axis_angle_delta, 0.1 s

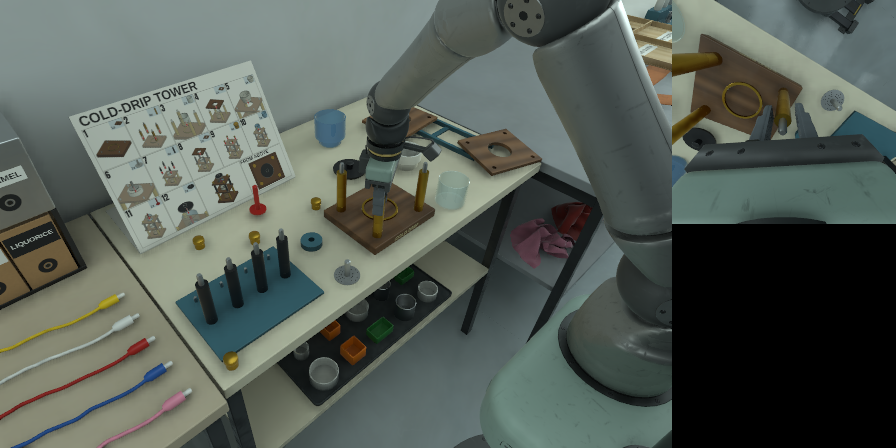R 513 23 112, 0 0 -100, -55 83 0, 31. Base. Camera 30 561 690, 57 -49 -66, -65 -76 1

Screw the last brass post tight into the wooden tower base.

position: -0.1 -0.1 0.0; rotation: 0.00 0.00 1.00 24.5
base: 0.0 0.0 0.0
